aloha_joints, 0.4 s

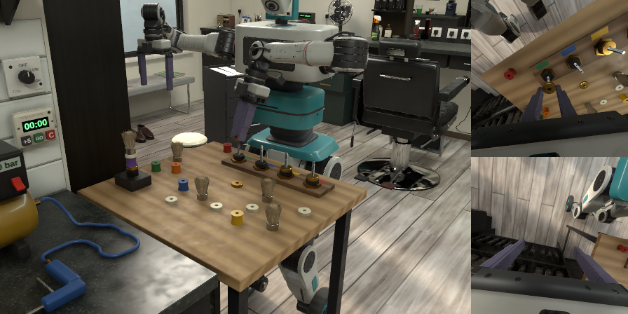R joints 115 100 -86 129 -74 115 -147, 256 -422 180, 0 0 -100, 0 100 0, 128. L joints 102 26 -94 131 81 -81 82, 348 32 101, 28 -13 -95, 42 91 0, 34. Torso joints 354. Base. Camera 1379 803 542, -74 -56 -37, -61 80 0
[1.773, 0.456, -1.639, 2.294, 1.409, -1.416, 1.429, 0.26, 2.015, 1.743, -1.494, 2.250, -1.288, 2.014, -2.574, 1.00, 0.354, 0.000, 0.000, 0.000]

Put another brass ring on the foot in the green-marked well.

[1.763, 0.455, -1.650, 2.296, 1.390, -1.411, 1.433, 0.00, 2.015, 1.743, -1.494, 2.250, -1.288, 2.014, -2.574, 1.00, 0.354, 0.000, 0.000, 0.000]
